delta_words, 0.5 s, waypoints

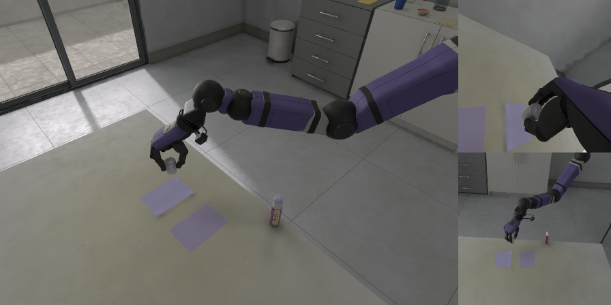R -159 594 609, 1 100 1, -100 1 -4, 25, tips 15 27 121, 24 66 123, 6 67 123, -8 29 64, -17 31 56. Base. Camera 771, 0 67 74, 100 0 0

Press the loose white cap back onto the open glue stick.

R right 1 down 1 near 1 tipaway 0 close 15t501510497i499495499m500494498r500500498l500500501 B353523600
